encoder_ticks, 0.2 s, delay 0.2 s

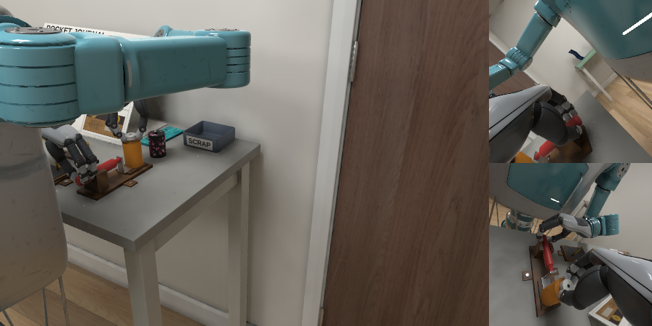R joints 95 16 -94 77 122 -73 -76, 457 2 891, 0 -1 -100, -65 76 0, 19, tips 16 30 124, 24 63 125, 6 66 125. L joints 14 21 -28 131 -114 77 139, 306 7 849, 0 -39 -92, 1 92 -39, 16, tips 15 -33 124, 23 -64 125, 6 -64 124. Torso joints 249. Base. Camera -216 -665 1277, 78 43 -45, 49 -87 1
3128,2228,982,2924,3437,1219,1180,19,16,30,124,24,63,125,6,66,125,2207,2290,1728,3540,749,2924,3633,16,15,-33,124,23,-64,125,6,-64,124,249,0,0,2048

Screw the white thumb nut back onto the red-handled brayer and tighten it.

3236,2351,831,3198,3221,1604,1819,3,17,46,119,23,55,123,6,57,122,2207,2291,1729,3538,750,2924,3631,1,16,-51,117,22,-52,121,6,-55,120,249,0,0,2048
